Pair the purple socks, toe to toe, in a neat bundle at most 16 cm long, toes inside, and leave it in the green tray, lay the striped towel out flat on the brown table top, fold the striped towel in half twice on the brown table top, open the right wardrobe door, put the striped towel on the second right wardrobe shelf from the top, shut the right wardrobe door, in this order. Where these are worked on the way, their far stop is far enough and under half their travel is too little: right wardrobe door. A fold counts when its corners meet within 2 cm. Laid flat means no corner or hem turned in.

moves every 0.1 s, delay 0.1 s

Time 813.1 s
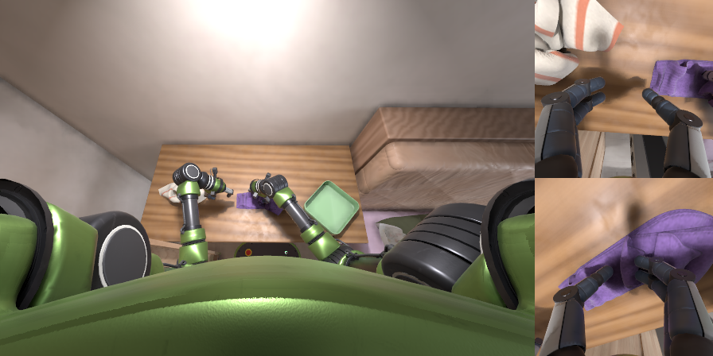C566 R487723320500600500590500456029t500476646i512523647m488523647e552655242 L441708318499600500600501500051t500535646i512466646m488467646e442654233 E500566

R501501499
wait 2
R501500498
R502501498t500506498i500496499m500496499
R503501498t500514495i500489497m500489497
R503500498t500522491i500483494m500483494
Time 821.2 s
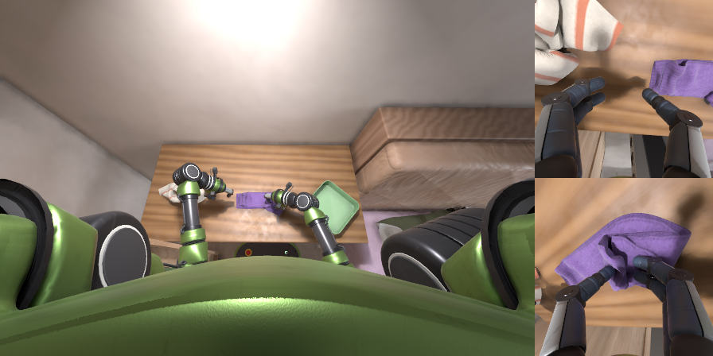C566 R502721313472595513586531459026t500478646i512522646m488520647e559651219 L441708318499600500600501500051t500535646i512466646m488467646e442654233 E500566

hold
R501495499i500502500m500501500
R502489498t500499500m500502500
R504482498
R505477498t500498500m500502500
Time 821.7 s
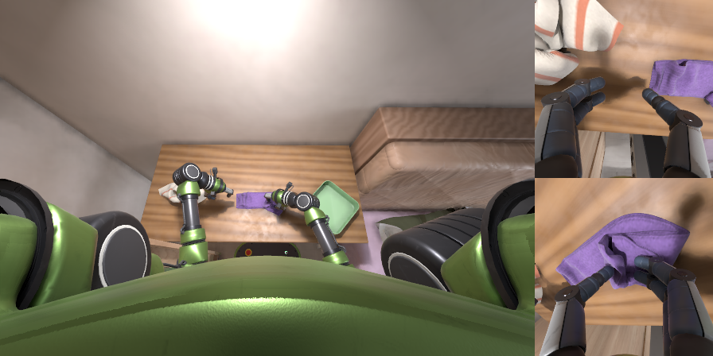C566 R502719313472595513586531459027t500477646i512523646m488521647e559651218 L441708318499600500600501500051t500535646i512466646m488467646e442654233 E500566

R508477498499499497500
R509478498498499494500t500498500i500501500m500502500
R510479498496498491500m500502500
R509480498495498489500t500497500i500502500m500503500
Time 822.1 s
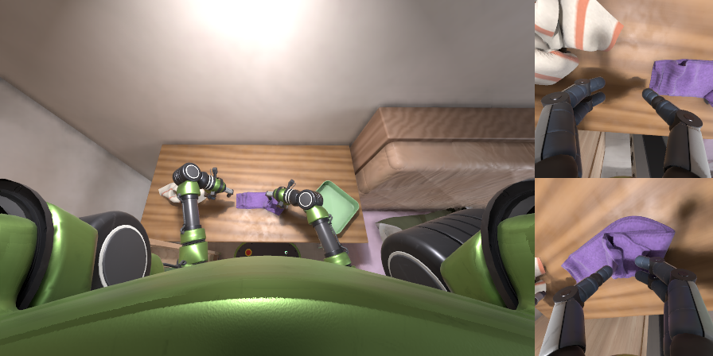C566 R504712312475596512587528459031t500475646i512524646m488523647e559650217 L441708318499600500600501500051t500535646i512466646m488467646e442654233 E500566

R510481497495498488500t500498500i500502500
R511482496495498488500t500497500i500503500m500503500
R512484497495497488500
R513485497495497489500t500497500i500503500m500503500
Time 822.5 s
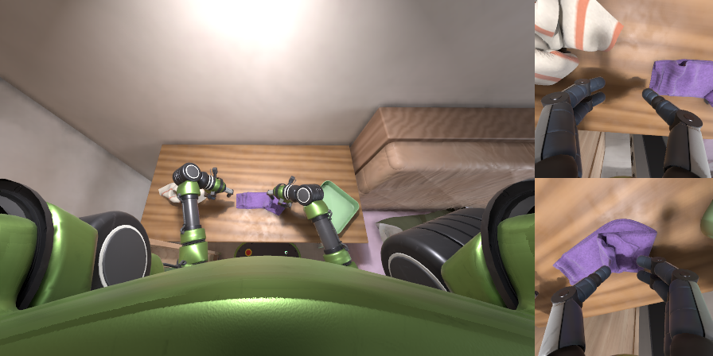C566 R508707311487599507590515460036t500473646i512526647m488526647e559651218 L441708318499600500600501500051t500535646i512466646m488467646e442654233 E500566

R515487498495497489500
R517488498496498491500t500497500i500503500m500503500
R521489499
R525489500t500497500i500503500m500503500
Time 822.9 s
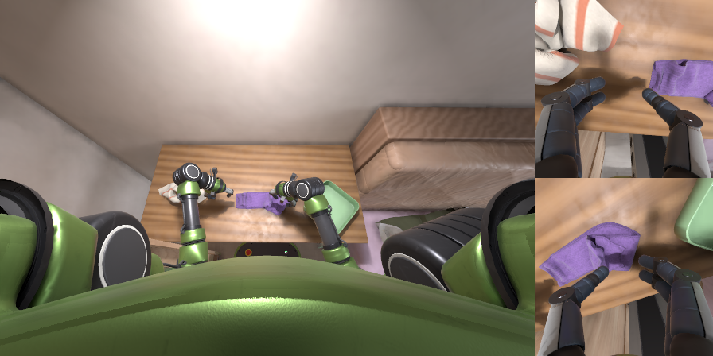C566 R513703311497600502593503462042t500470646i512529647m488529647e558652221 L441708318499600500600501500051t500535646i512466646m488467646e442654233 E500566

R531492499499500498500t500498500
R535493499t500498500i500502500m500503500
R536495499i500502500m500502500
R535495500t500498500i500502500
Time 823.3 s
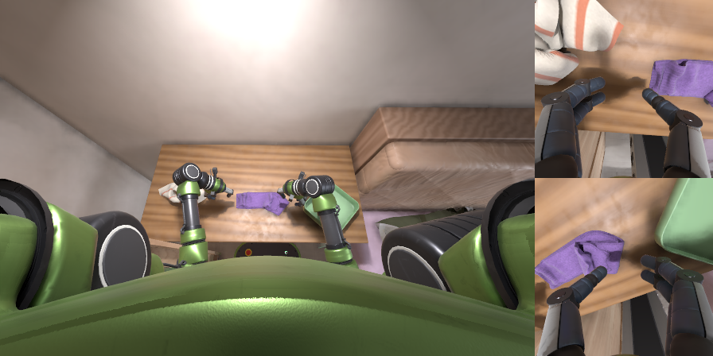C566 R522700311499600501593501462047t500467646i512531647m488532647e556651220 L441708318499600500600501500051t500535646i512466646m488467646e442654233 E500566

R530496500
R524498499
R515499499
hold
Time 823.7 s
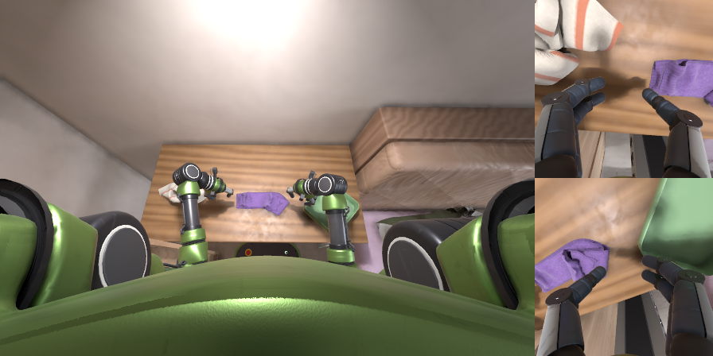C566 R531699311499600500593501462049t500466646i512533647m488532647e552651218 L441708318499600500600501500051t500535646i512466646m488467646e442654233 E500566

hold
hold
hold
R505499499t500498500i500502500m500502500 L505500499t500499500
R510497498500501500500t500496500i500504500m500504500 L511501499t500497500i500503500m500503500
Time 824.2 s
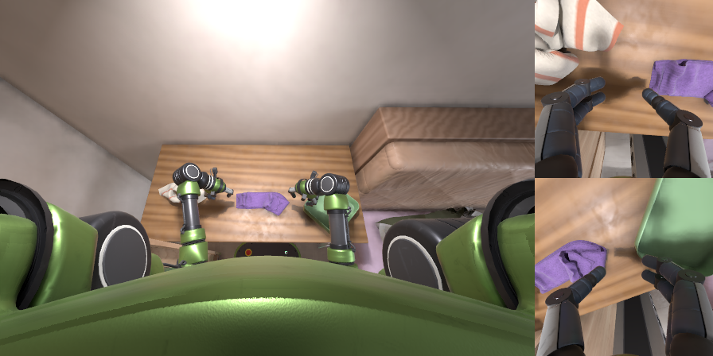C566 R533699311500600500593500462050t500466646i512533647m488532647e551651218 L441708318499600500600501500051t500535646i512466646m488467646e442654233 E500566

R517496498500502500500t500495500i500506500m500506500 L517503499t500494499i500504500m500504500
R523494497500503500500t500497500i500504500m500504500 L522505499t500497500i500503500m500503500
R529493496500504500500t500493500i500507500m500508500 L524508498500500499500t500498500i500501500m500501500
R533491496500504500500t500496500i500504500m500504500 L525509498t500492498i500506499m500506499
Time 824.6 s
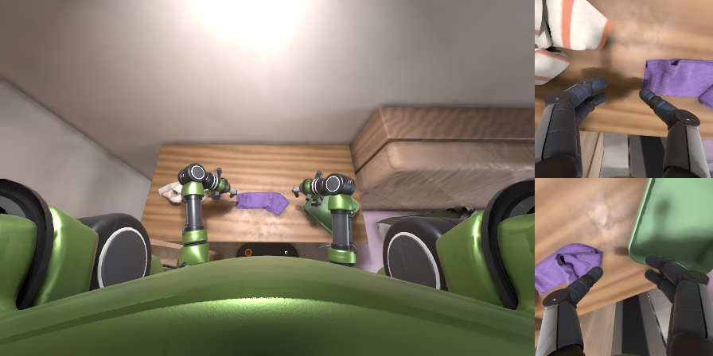C566 R538698310500600500592500460059t500461646i512538647m488537647e549651218 L446710318499600500600501500044t500530645i512469646m488469646e442654232 E500566

R534491495500504500500t500490500i500509500m500510500 L524511498t500497500i500503500m500503500
R534491495500504499500t500496500i500504500m500504500 L522513498t500496500i500504500m500505500
R534491495500505499500t500490500i500510500m500510500 L519515499t500499501i500504501m500504501
R535491495500505499500t500496500i500504500m500504500 L517517499t500498500i500501500m500502500
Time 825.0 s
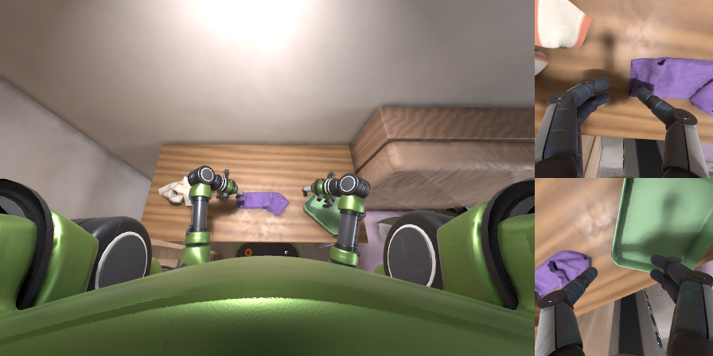C566 R548695309499600501590501456074t500454646i512545647m488545647e544651218 L454713317500600500600500500036t500526645i512473646m488474646e441654231 E500566

R533491496500505499500t500490500i500510500m500510500 L514520500t500490497i500507498m500507498
R531491497500504499500t500496500i500504500m500504500 L512521500t500497500i500502500m500502500
R525493497t500492500i500508500m500508500 L508520501t500493498i500507499m500507499
R519494497500502500500 L505516501t500504502i500499501m500498501
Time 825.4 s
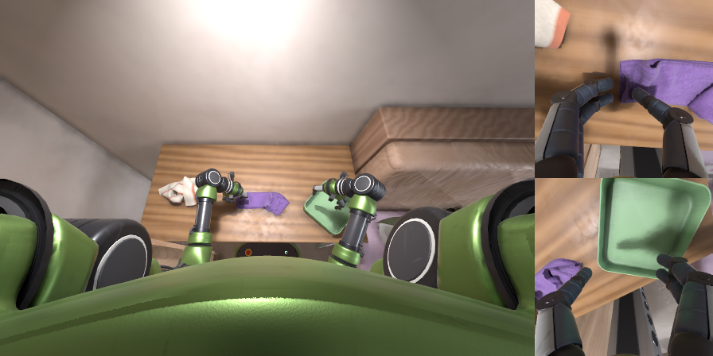C566 R559693308500600501588501452090t500445646i512553647m488553647e540651221 L458719318500600500600500500025t500520644i512477646m488478646e440654231 E500566

L503510500
L501505499500500500500m500497501
R502499499
L500500499t500501500
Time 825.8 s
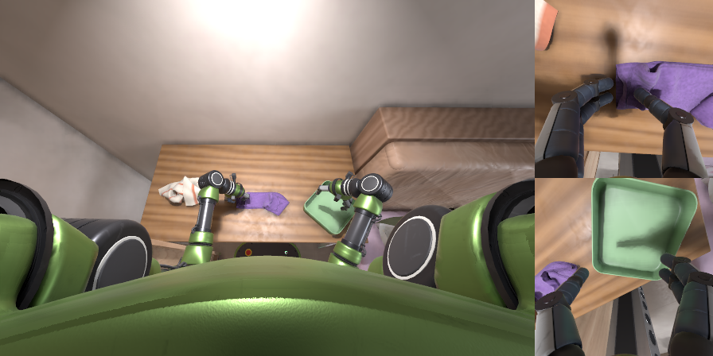C566 R562692308500600501587501451099t500441646i512557647m488558647e539652223 L459723318500600500600500500029t500523646i512477646m488477647e440654232 E500566

Lt500501500
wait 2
L500500499
L500501499
L500502499
L500503500
L500503500
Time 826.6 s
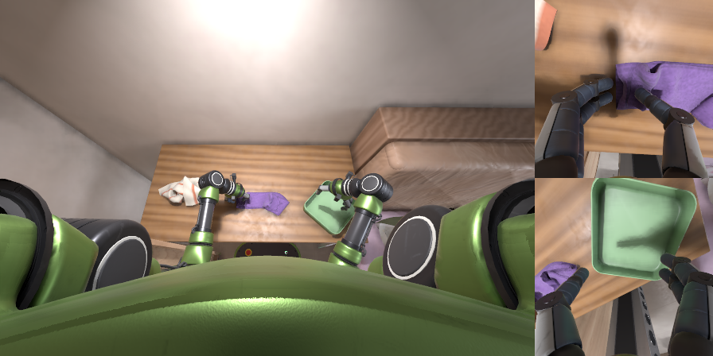C566 R562692308500600501587501451099t500441646i512557647m488558647e539652223 L459723318500600500600500500030t500524646i512477646m488477647e440654232 E500566

L500503500
L500503499
L500503499
L500503499
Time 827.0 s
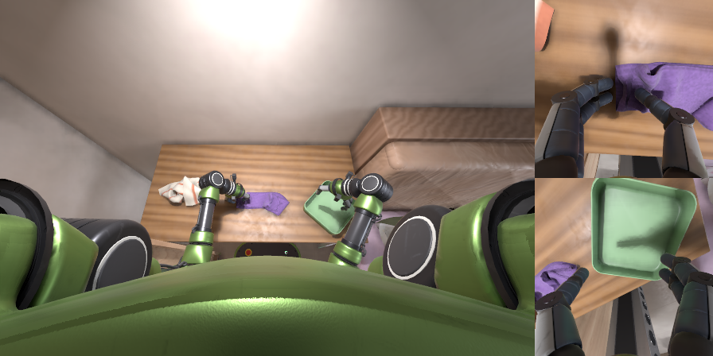C566 R562692308500600501587501451099t500441646i512557647m488558647e539652223 L459724318500600500600500500030t500524646i512477646m488477647e440654233 E500566

hold
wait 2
Lt500499500i500501500m500502500
Lt500495498i500504499m500505498
L501502499t500499500i500500501m500501500
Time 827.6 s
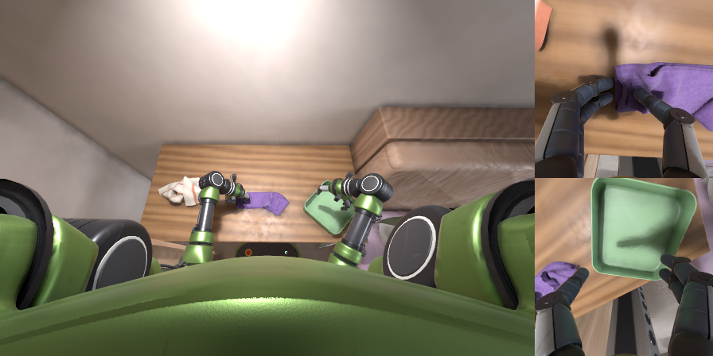C566 R562692308500600501587501451099t500441646i512557647m488558647e539652223 L459725318500600500600500500028t500523645i512477646m488478647e440654233 E500566

Lt500493498i500505499m500506498
L502501499t500500502i500502501m500501501
Lt500499500i500503499m500502500
L502500499t500493498i500507498m500506499
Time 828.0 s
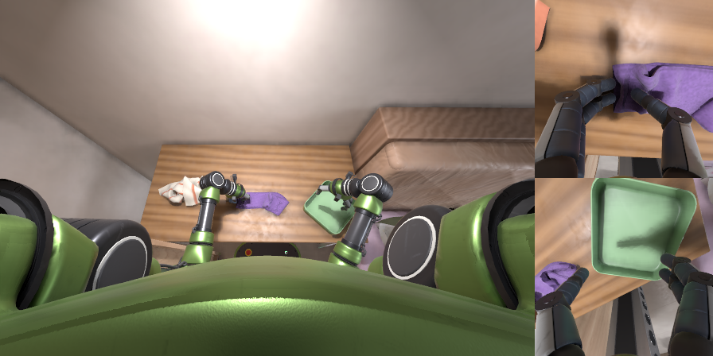C566 R562692308500600501587501451099t500441646i512557647m488558647e539652223 L460725318500600500600500500020t500518644i512481646m488482646e439654233 E500566

Lt500501501i500501500m500501500
Lt500496499i500504499m500504499
L501500499t500502502i500500501m500501501
L502500499t500499502i500503501m500503501
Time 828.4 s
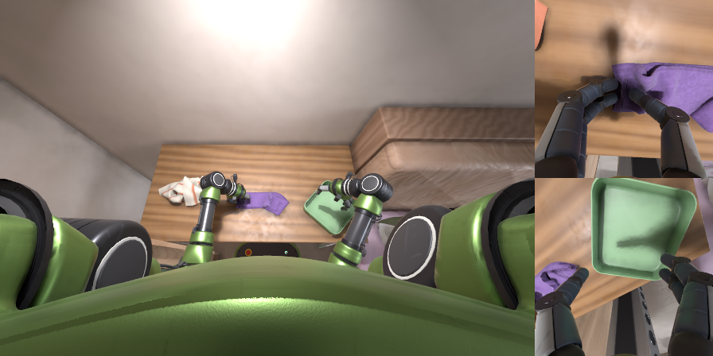C566 R562692308500600501587501451099t500441646i512557647m488558647e539652223 L460725318500600500600500500014t500515644i512484645m488485646e439654233 E500566

Lt500499502
L502501499t500498501i500504500m500504500
Lt500497501i500505500m500504500
L501501499t500496501i500505500m500505500
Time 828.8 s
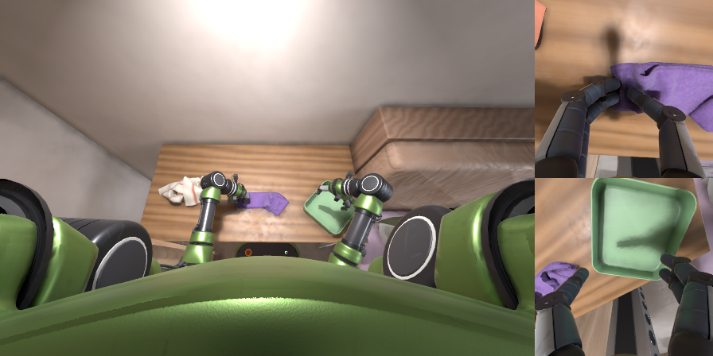C566 R562692308500600501587501451099t500441646i512557647m488558647e539652223 L461725318500600500600500500008t500513645i512487646m488488646e439654233 E500566

L501501499i500504500m500505500
Lt500495500i500505500m500505500
Lt500495500i500505500m500505500
Lt500495500i500505500m500505500
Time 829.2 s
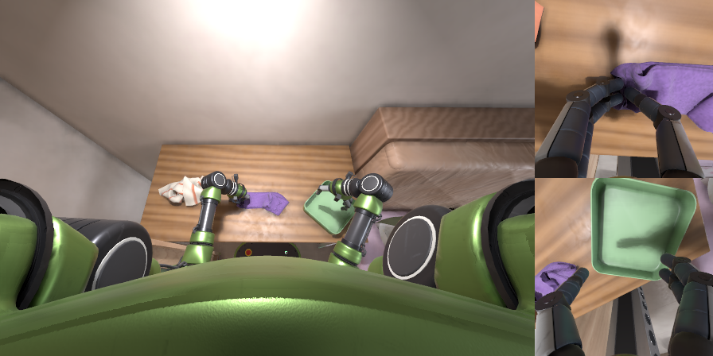C566 R562692308500600501587501451099t500441646i512557647m488558647e539652223 L461725318500600500600500500000t500509646i512491647m488492647e439654233 E500566

Lt500500499i500506500m500506500
Lt500500499i500506499m500507499
Lt500495498i500504498m500505498
Lt500486494i500509495m500510494
Lt500477488i500515491m500516490
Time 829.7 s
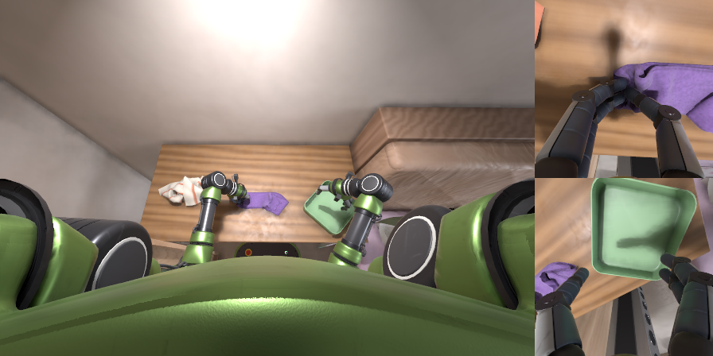C566 R562692308500600501587501451099t500441646i512557647m488558647e539652223 L461725318500600500600500500000t500509646i512495647m488495648e439654233 E500566

Lt500474486i500519490m500520489
Lt500476486
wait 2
L500498499
L500496499
L501493500
L501490500
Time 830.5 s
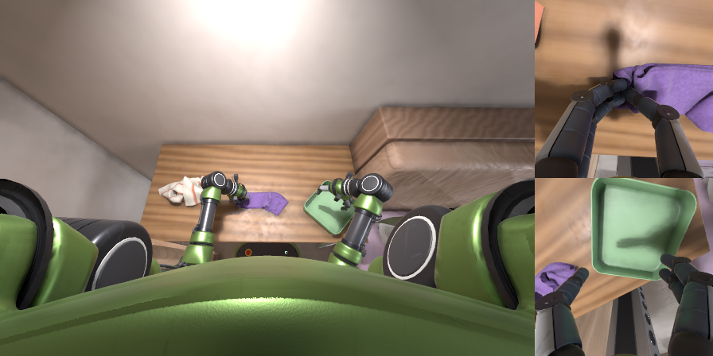C566 R562692308500600501587501451099t500441646i512557647m488558647e539652223 L461724318500600500600500500000t500506645i512496646m488495647e439654232 E500566

L502488501
L502487500
L501489500
L501491500
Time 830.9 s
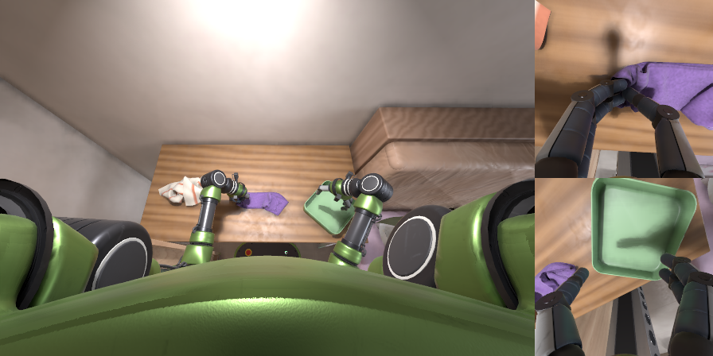C566 R562692308500600501587501451099t500441646i512557647m488558647e539652223 L462721318500600500600500500000t500506645i512496646m488495647e439654232 E500566

hold
hold
hold
hold
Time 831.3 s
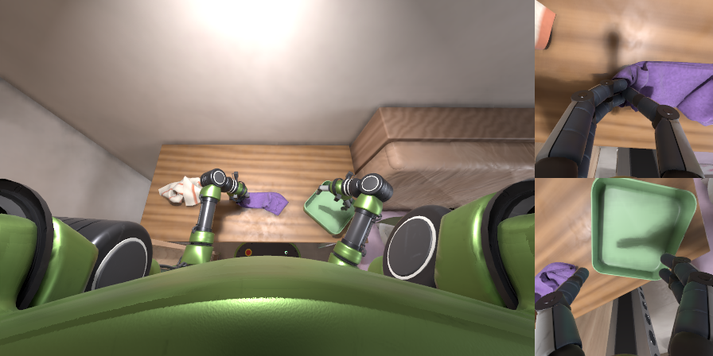C566 R562692308500600501587501451099t500441646i512557647m488558647e539652223 L462719318500600500600500500000t500506645i512496646m488495647e439654232 E500566

L501497499
L503494498500501500500
L505491498500501501500
L508489498500502501500
L510487499500502502500
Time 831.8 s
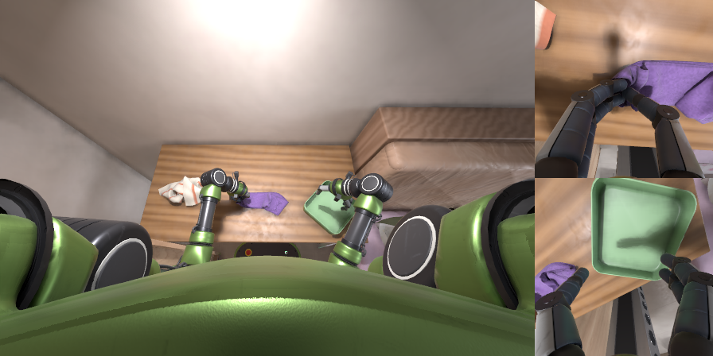C566 R562692308500600501587501451099t500441646i512557647m488558647e539652223 L463718318500600500600500499000t500506645i512496646m488495647e439654232 E500566

L511485499500502502500
L512484500500502502500
L513484499500503502500
L515485499500503503500
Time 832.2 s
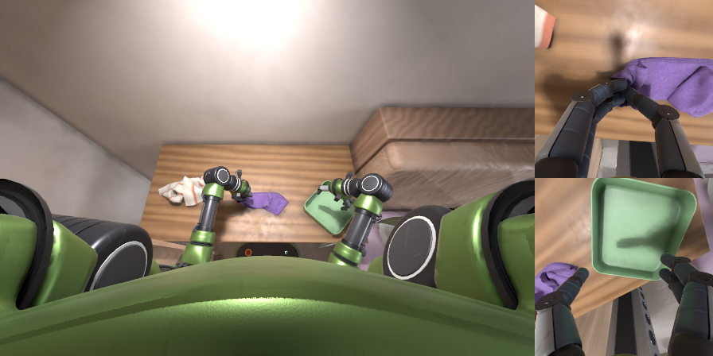C566 R562692308500600501587501451099t500441646i512557647m488558647e539652223 L466714318497600500600503497000t500506645i512496646m488495647e438654233 E500566

L516486498500503503500
L516487498500503504500
L516488498500503504500
L518488497500503504500
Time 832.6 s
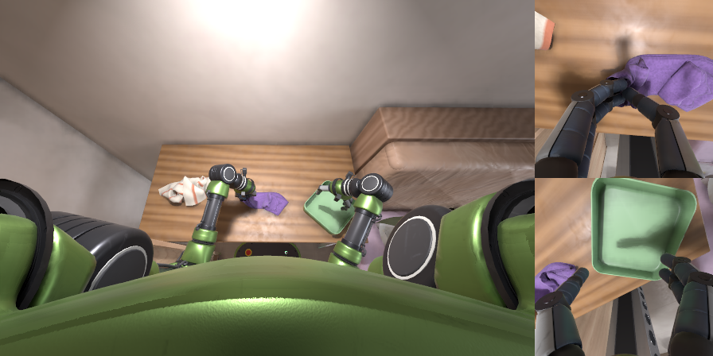C566 R562692308500600501587501451099t500441646i512557647m488558647e539652223 L470709318494600500600506494000t500506645i512496646m488495647e438654234 E500566

L519488497500503504500
L519489497501503504500
L519491497501504504500
L519493497501504505500
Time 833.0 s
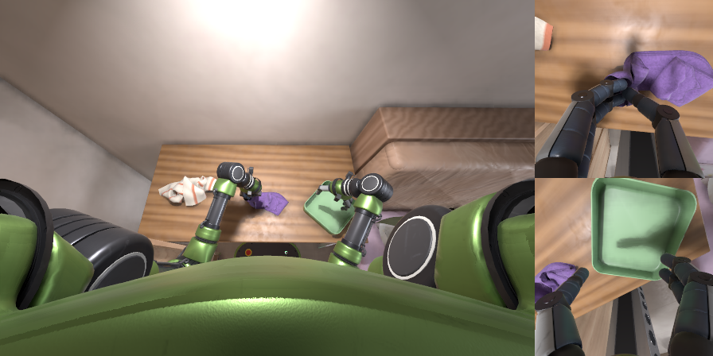C566 R562692308500600501587501451099t500441646i512557647m488558647e539652223 L476706317489599501599511491000t500506645i512496646m488495647e437654236 E500566

L520494497500504505500
L520496498501504505500
L520497497501504504500
L520499496501504505500
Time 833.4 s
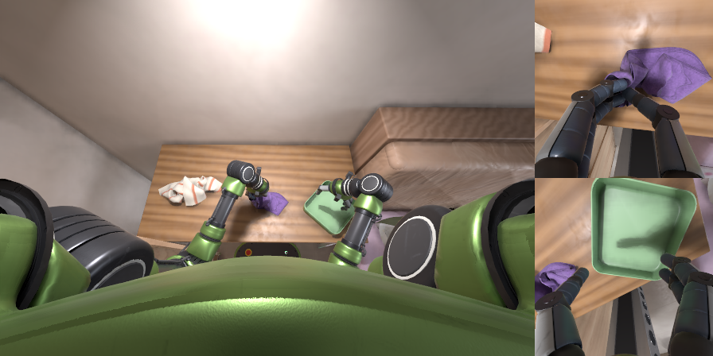C566 R562692308500600501587501451099t500441646i512557647m488558647e539652223 L482704317484599502598516486000t500506645i512496646m488495647e438655240 E500566

L520500496501504505500
L520500496501505505500
L520500496502505505500
L520502495502505505500
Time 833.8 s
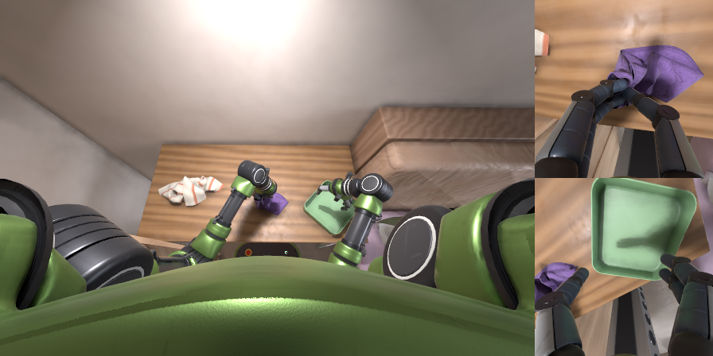C566 R562692308500600501587501451099t500441646i512557647m488558647e539652223 L488704316479598504596522482000t500506645i512496646m488495647e439655243 E500566

L520503495502505505500
L520505494501505505500
L519506493501505505500
L518507493501504504500
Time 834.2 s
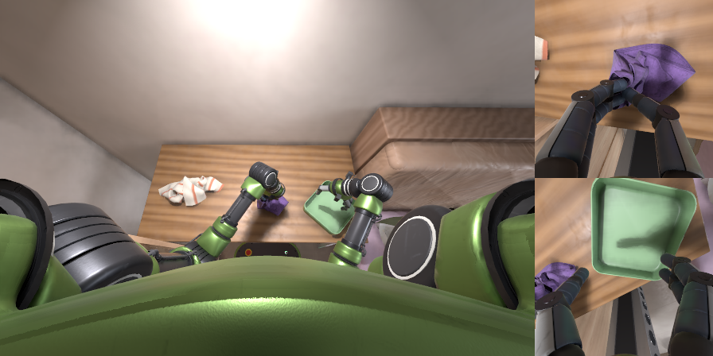C566 R562692308500600501587501451099t500441646i512557647m488558647e539652223 L494705314473596507593528477000t500506645i512496646m488495647e441655246 E500566

L517507494501504504500
L514506495501504503500
L510505496501503503500
hold
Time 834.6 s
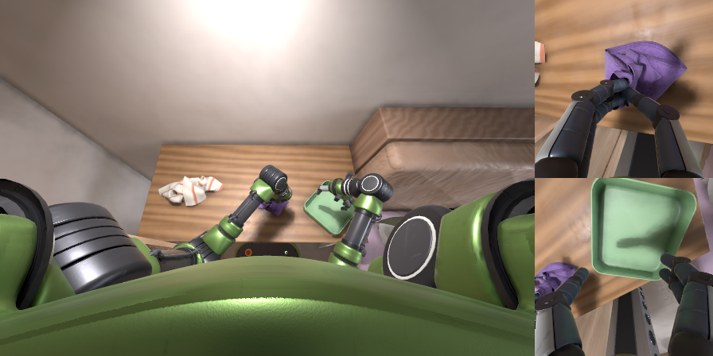C566 R562692308500600501587501451099t500441646i512557647m488558647e539652223 L500707313469595509591532473000t500506645i512496646m488495647e443655248 E500566

L503501498
hold
hold
hold
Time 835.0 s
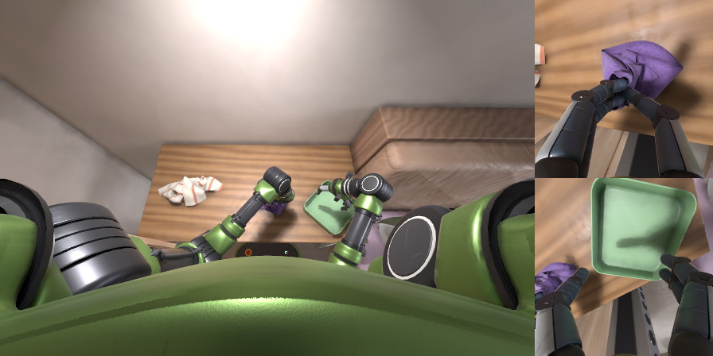C566 R562692308500600501587501451099t500441646i512557647m488558647e539652223 L501708312468594510590534472000t500506645i512496646m488495647e444655249 E500566

hold
hold
hold
L499499498
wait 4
L501500499
L503501498500501501500
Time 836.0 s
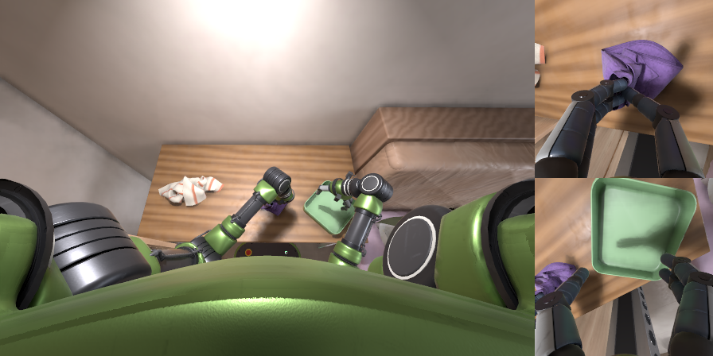C566 R562692308500600501587501451099t500441646i512557647m488558647e539652223 L501707312468594510590534472000t500506645i512496646m488495647e444655249 E500566

L506503497501502502500
L508504496501502502500
L510505496501502502500
L511506496501503502500
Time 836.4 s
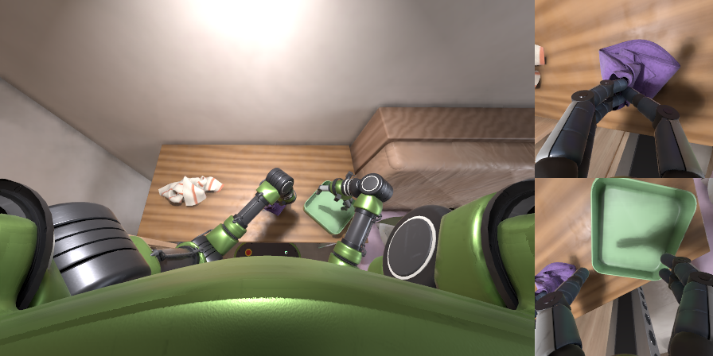C566 R562692308500600501587501451099t500441646i512557647m488558647e539652223 L503708311466593511589536471000t500506645i512496646m488495647e445655249 E500566

L511507496501503503500
L511508496501503503500
L510508496501503503500
L510509495501503503500
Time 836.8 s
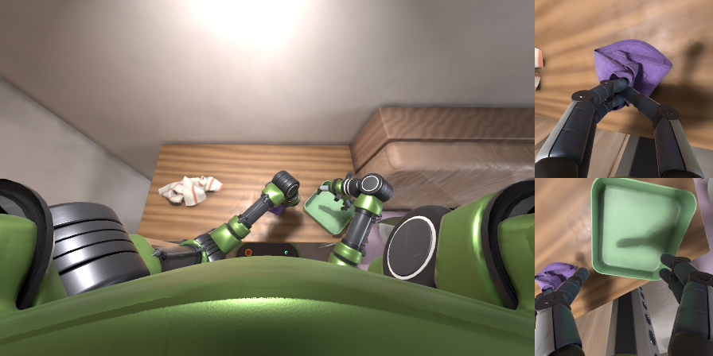C566 R562692308500600501587501451099t500441646i512557647m488558647e539652223 L506711311464592513587539469000t500506645i512496646m488495647e447654251 E500566

L509509495501503502500
L509508496
L508509496
L507509496500501501500
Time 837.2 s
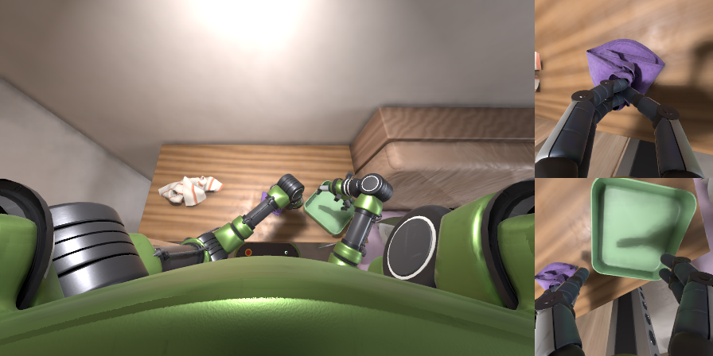C566 R562692308500600501587501451099t500441646i512557647m488558647e539652223 L509714310462591515585541467000t500506645i512496646m488495647e449654252 E500566

L506510496
L505510496500501501500
L504509497
L503507497
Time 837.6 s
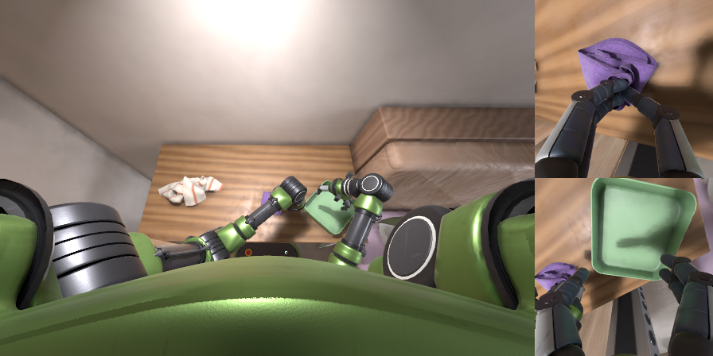C566 R562692308500600501587501451099t500441646i512557647m488558647e539652223 L511717309461591515584542466000t500506645i512496646m488495647e450654253 E500566

hold
L501502499
hold
hold
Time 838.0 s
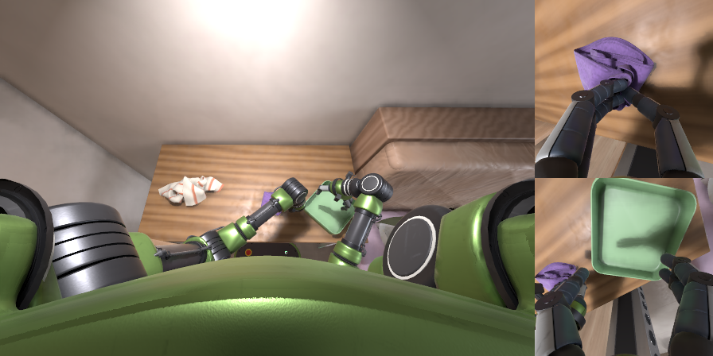C566 R562692308500600501587501451099t500441646i512557647m488558647e539652223 L512718308461591515584542466000t500506645i512496646m488495647e451654253 E500566

hold
L501501501
L503502502
L504503504
L505503504
L503503502
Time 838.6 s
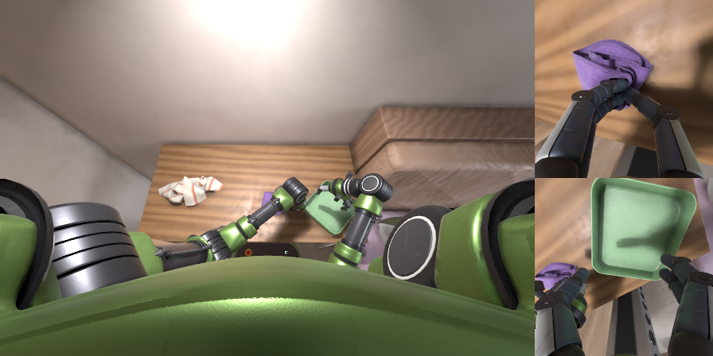C566 R562692308500600501587501451099t500441646i512557647m488558647e539652223 L513719309461591515584542466000t500506645i512496646m488495647e452654254 E500566

hold
hold
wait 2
L501500499t500480489i500515492m500516491
L502501499t500490495i500506496m500508496
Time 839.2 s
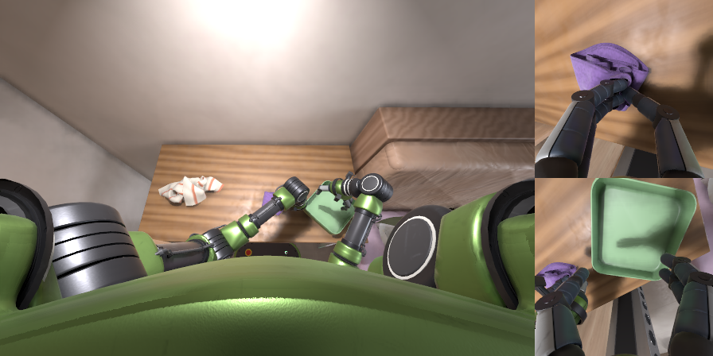C566 R562692308500600501587501451099t500441646i512557647m488558647e539652223 L514720310461591515584542466000t500506645i512496646m488495647e453653255 E500566

L503502498t500508500i500490500m500491499
L503502498t500505501i500494501m500495500
L503502498t500514501i500486501m500486500
L504502498t500513501i500487501m500487501
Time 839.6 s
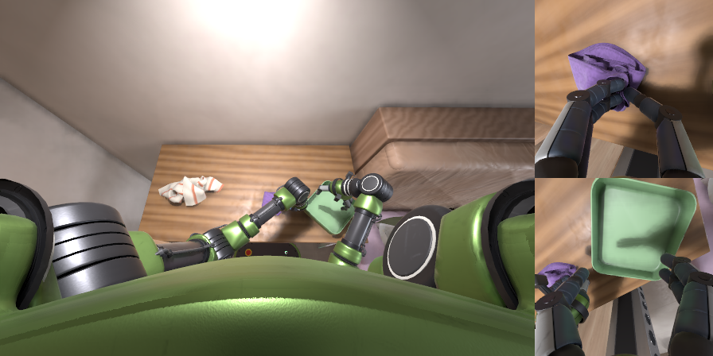C566 R562692308500600501587501451099t500441646i512557647m488558647e539652223 L515720310461591515584542466002t500510645i512491646m488491646e453653255 E500566

Lt500510500i500490500m500490500
Li500495500
L500500499t500501500
hold
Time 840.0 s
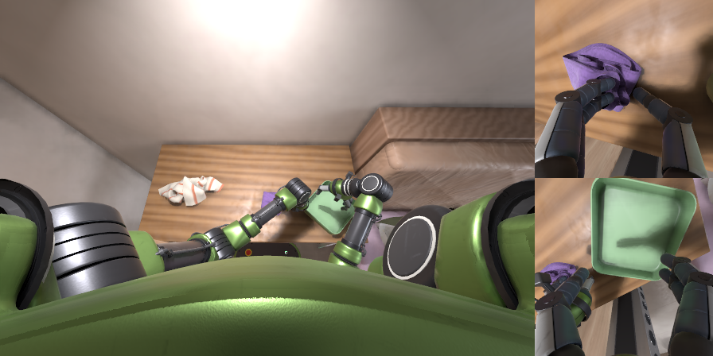C566 R562692308500600501587501451099t500441646i512557647m488558647e539652223 L516721309461591515584542466026t500522645i512479647m488479647e454653255 E500566

hold
L501500499
L502500498
L504499497
L505499497
L506499497
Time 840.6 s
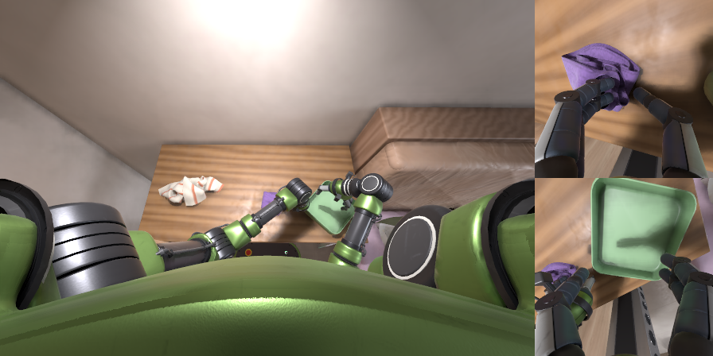C566 R562692308500600501587501451099t500441646i512557647m488558647e539652223 L517721309461591515584542466026t500522645i512479647m488479646e455653255 E500566

L506499496
L506498496
L506497496
L506496496
